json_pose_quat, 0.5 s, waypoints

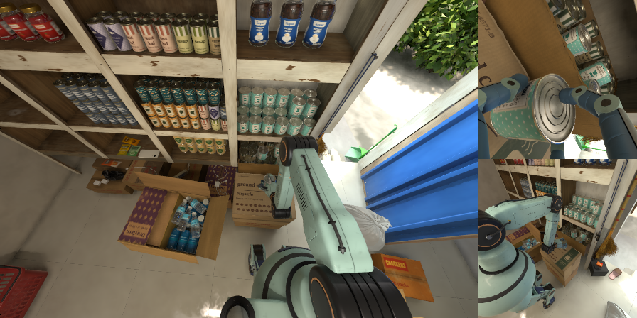R 456 46 194, 88 8 -47, 32 -84 44, 55, tips 0 -46 146, 9 5 145, -43 25 147. Base. Camera 41 213 1079, 52 2 -85, 4 -100 0
{"arm": {"position": [0.456, 0.046, 0.194], "rotation": [0.110, 0.817, 0.261, 0.502], "gripper": 0.055, "thumb": [0.000, -0.046, 0.146], "index": [0.009, 0.005, 0.145], "middle": [-0.043, 0.025, 0.147]}, "base": [0.000, 0.000, 0.000]}

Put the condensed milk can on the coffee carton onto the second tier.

{"arm": {"position": [0.508, 0.066, 0.380], "rotation": [0.232, 0.832, 0.071, 0.499], "gripper": 0.040, "thumb": [0.000, -0.020, 0.140], "index": [-0.012, -0.006, 0.130], "middle": [-0.011, 0.002, 0.135]}}
